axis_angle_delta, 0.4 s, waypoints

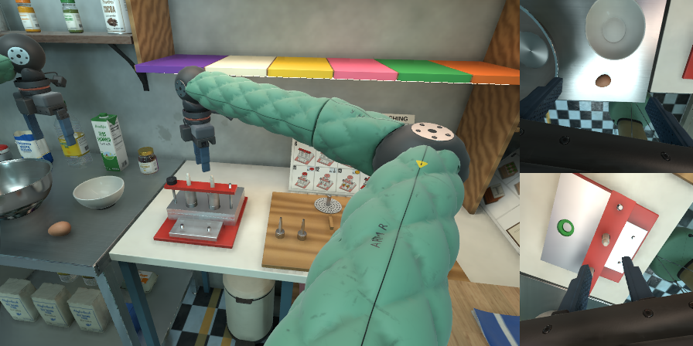R 783 72 207, 1 0 -100, -67 -75 0, 41. L 674 457 270, 0 0 -100, 0 -100 0, 110. Base. Camera 202 -290 551, 83 28 -49, 32 -95 1

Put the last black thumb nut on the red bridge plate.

right position: 0.9 -9.6 -0.8; rotation: -0.01 0.01 1.00 34.6; gripper: 4.5
left position: 0.0 0.1 0.0
